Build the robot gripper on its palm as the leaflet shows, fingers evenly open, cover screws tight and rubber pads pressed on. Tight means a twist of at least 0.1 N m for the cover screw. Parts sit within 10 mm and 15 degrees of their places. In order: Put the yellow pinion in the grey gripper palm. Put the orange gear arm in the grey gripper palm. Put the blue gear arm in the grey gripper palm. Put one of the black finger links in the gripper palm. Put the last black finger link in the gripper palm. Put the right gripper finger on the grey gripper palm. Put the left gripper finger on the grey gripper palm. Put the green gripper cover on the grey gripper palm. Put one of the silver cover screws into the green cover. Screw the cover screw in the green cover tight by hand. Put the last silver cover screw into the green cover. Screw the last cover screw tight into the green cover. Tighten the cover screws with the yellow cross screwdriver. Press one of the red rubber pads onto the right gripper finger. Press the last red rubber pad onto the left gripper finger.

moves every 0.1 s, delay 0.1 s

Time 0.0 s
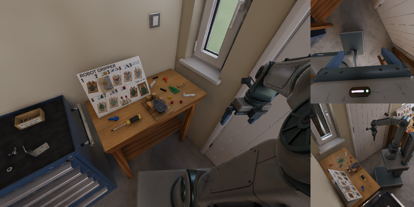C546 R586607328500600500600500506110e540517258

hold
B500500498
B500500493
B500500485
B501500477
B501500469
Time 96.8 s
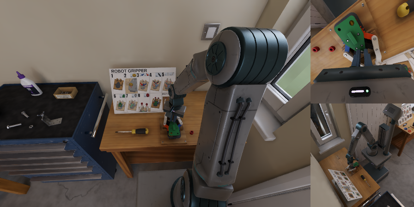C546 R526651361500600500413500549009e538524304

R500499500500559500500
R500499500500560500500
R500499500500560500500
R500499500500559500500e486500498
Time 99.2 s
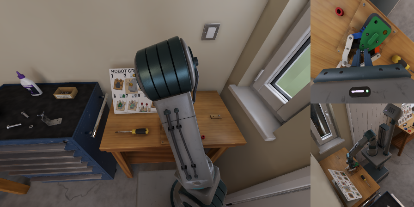C546 R526651361500600501426500432009e505529302

hold
hold
R500500499500499500510
R500500499500499500505
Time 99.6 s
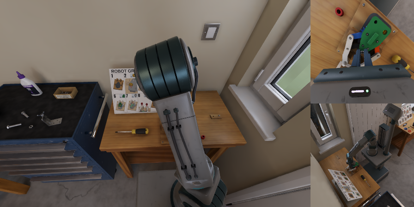C546 R526651361500600500426500432009e505529302

R500500500500496500500
R500500500500475500500
R500500500500453500500
R501499500500443500500
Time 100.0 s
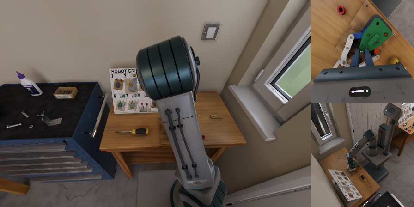C546 R526651360500600500438500421014e507528302

R501499501500441500500
R500500501500440500500
R500500500500440501500
R500499500500441501500
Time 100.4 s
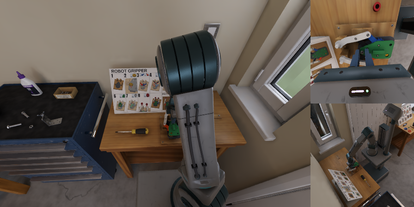C546 R526651361501600500521500402014e515526302

R500499500500441500500
R500500500501440500500
R500500500500440500500
R501500500500441500500
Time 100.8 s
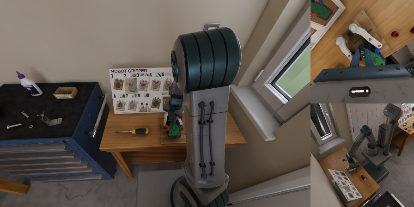C546 R526651361500600500590500456014e522525303

R500500500500441500500
R500500500500441500500
R500500500500440500500
R500500500500440500500
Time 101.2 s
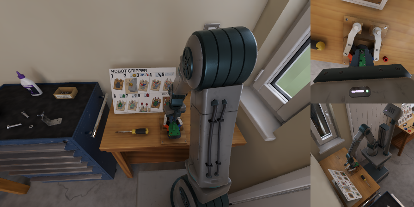C546 R526651361500600500591500542014e527524303

R500500500500441500500
R500500500500441500500e507500501
R500500500500441500500
R500500500500440500500
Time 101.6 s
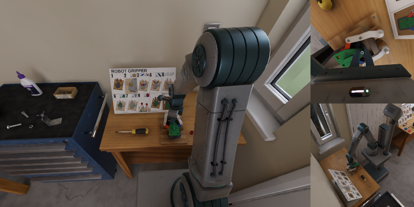C546 R526651361500600500523500597014e531524304

R501500500500440500500
R501500500500441500500
R500500500500441500500
R500500500500440500500
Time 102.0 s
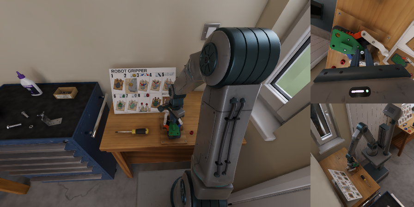C546 R526651361500600500438500579014e536524304

R500500500500445500500
R500500500500466500500
R500500500500488500500
R500500500500498500500
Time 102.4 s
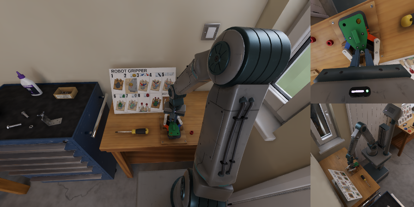C546 R526651361500600500401500516014e540525305

hold
R500500500500500500486
hold
hold
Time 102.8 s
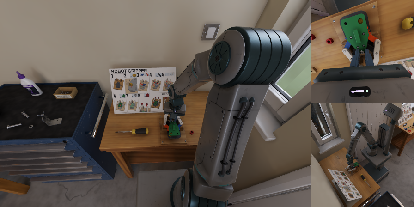C546 R526651361500600500401500514010e540525305

hold
R500500500500505500500
R500500500500525500500
R500500500500547500500
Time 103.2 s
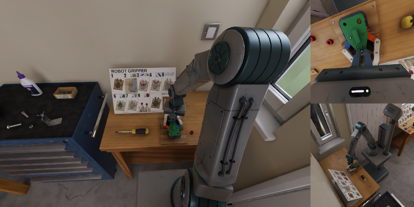C546 R526651361500600500402500522009e540525305

R500500500500558500500
R500500500501559500500
R500500500501559500500
R500500500500560500500e487500498
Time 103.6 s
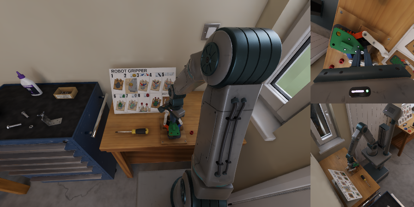C546 R526651361500600500452500588009e536524304

R500500500500560500500
R500500500500559500500
R500500500500559500500
R500500500500560500500
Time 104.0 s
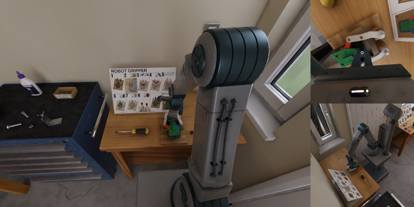C546 R526651361500600500539500592009e531524304

R500500500500560500500
R500500500500559500500
R500500500500559500500e486500499
R500500500500560500500
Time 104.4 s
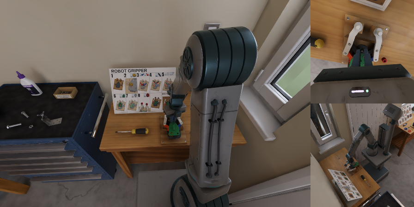C546 R526651361500600500596500527009e527524303

R500500500500560500500
R500500500500559500500
R500500500500559500500
R500500500500560500500
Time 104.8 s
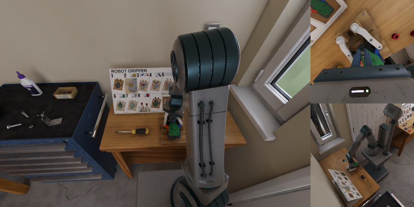C546 R526651361500600500581500441009e521525303

R500500500500560500500
R500500500500559500500
R500500500500559500500e480505499
R500500500499559500500
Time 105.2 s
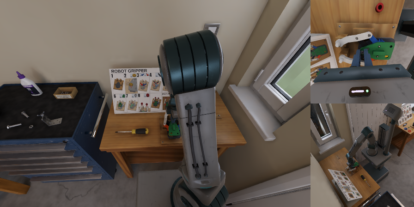C546 R526651361500600500505500400009e515526303

R500500499499559499500
R500500499500556499500
R500500499500535500500
R500500499500512500500
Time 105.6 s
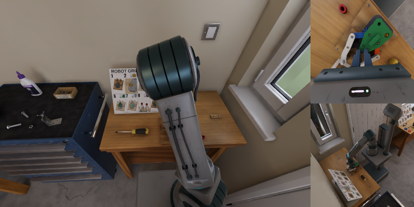C546 R526651361500600500429500429009e506529302

hold
hold
R500500499499499500510
R500500499499500500505
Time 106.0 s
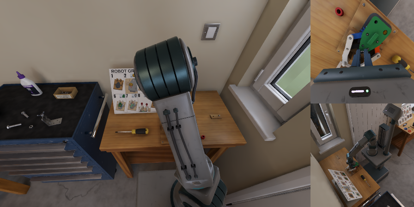C546 R526651361500600500426500432011e505529302

R500500500500496500500
R500500500500475500500
R501500500500452500500
R501500501501442501500
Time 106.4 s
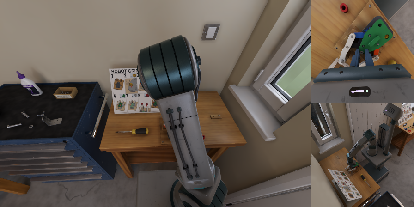C546 R526651360501600499446500416014e506529302

R500500501501441501500
R500499500500441500500
R500499500500440500500
R500500500500440500500
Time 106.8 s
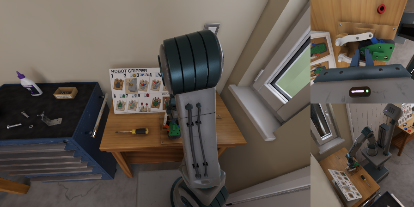C546 R526651361500600500532500405014e515526303

R500500500500441500500
R500500500500441500500
R500500500500441500500
R500500500500441500500
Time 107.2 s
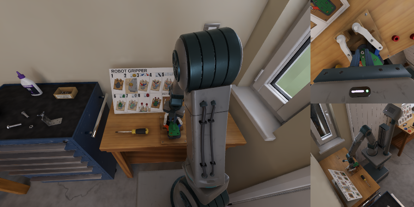C546 R526651361500600500594500466014e522525303

R500499500500440500500
R500499500500440500500
R501500500500441500500
R501500500500441500500
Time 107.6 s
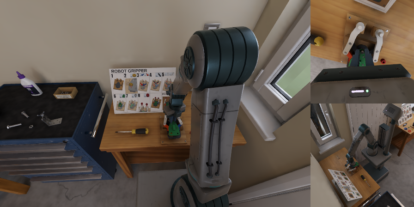C546 R525651361500600500585500553014e527524303

R500500500500441500500
R500500500500440500500e507500501
R500500500500440500500
R500500500500441500500
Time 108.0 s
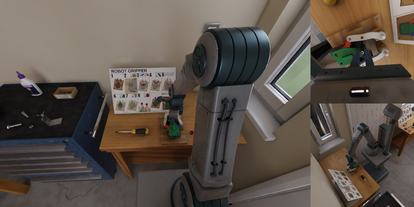C546 R526651361500600500512500599014e531524304

R500500500500441500500
R500501500500440500500
R500501500500440500500
R500500500500441500500
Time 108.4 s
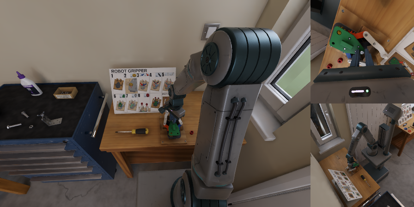C546 R526651361500600500430500571014e536524304

R501500500500445500500
R500502500500466500500
R500503500500488500500
hold
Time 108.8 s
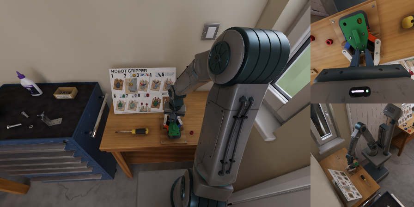C546 R525652361500600500401500515014e540525305

hold
R500500500
R500499499500500500485
hold
R500499500
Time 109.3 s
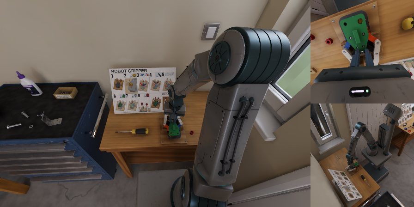C546 R526651361500600500401500514010e540525305

hold
R500499500500505500500
R500499500500525500500
R500499500500547500500
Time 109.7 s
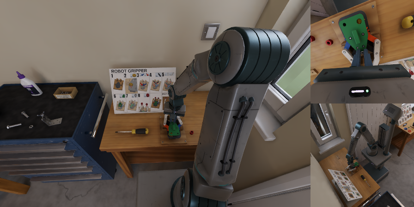C546 R526651361500600500402500522009e540525305

R500499500500558500500
R500499500500560500500
R500499500500559500500
R500499500500559500500
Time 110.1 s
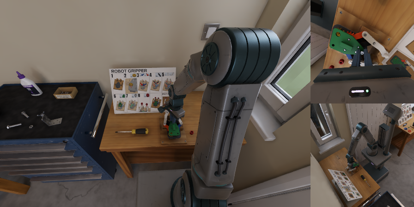C546 R526652361500600500452500588009e536525305

R500499500501560500500e486499497
R500499500500560500500
R500499500500559500500
R500499500500559500500
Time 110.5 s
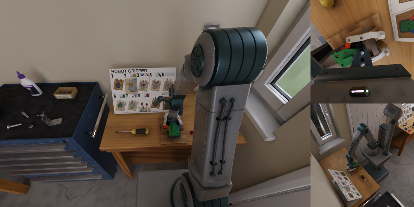C546 R526652361500600500539500592009e531524304

R500499500500560500500
R500499500500560500500
R500499500500559500500
R500499500500559500500
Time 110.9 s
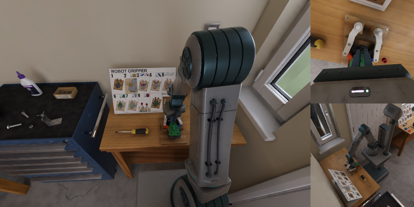C546 R526652361500600500596500527009e526525304

R500499500500560500500
R500499500500560500500e484502498
R500499500500559500500
R500499500500559500500
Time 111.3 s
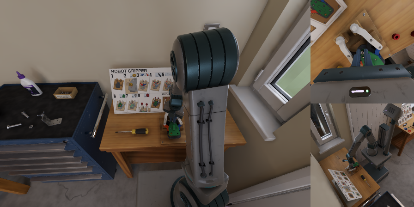C546 R526651361500600500581500441009e521525303

R500499500500560500500
R500500499500560500500
R500500499500559500500
R500500499499559500500
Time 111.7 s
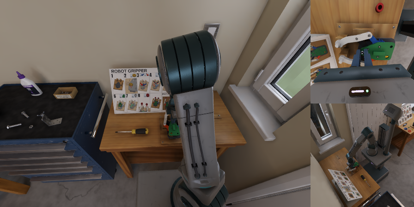C546 R526651361500600500505500400009e514526303

R500500499500560500500e477507499
R500500500500555500500
R500500500500534499500
R500500500500512500500
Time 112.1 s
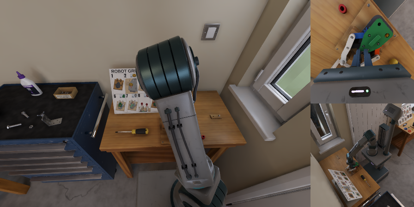C546 R526651361500600500430500429009e506529303

R500500500500502500500
hold
hold
R500500500500500500510
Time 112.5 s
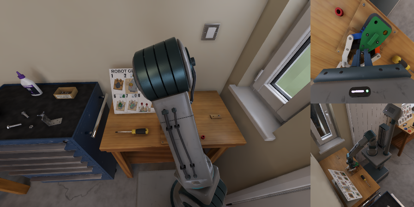C546 R526651361500600500426500432009e504530303

R500500500500500500505
R499500499
hold
R500500500500495500500
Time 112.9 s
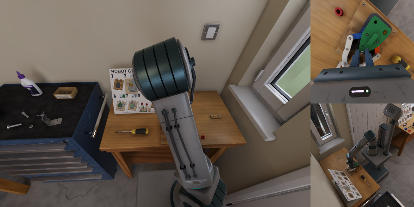C546 R525651361500600500426500432014e504530302

R501500500500475500500
R501500500500453500500
R501500500500442500500
R500500500500441500500
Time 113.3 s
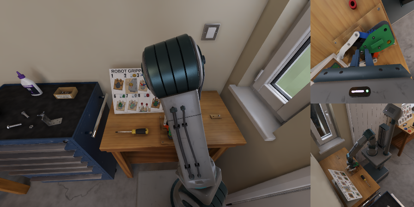C546 R526651361500600500466500406014e508528303

R500499500500441501500
R501499500500440501500
R500500500500440500500
R500500500500441500500
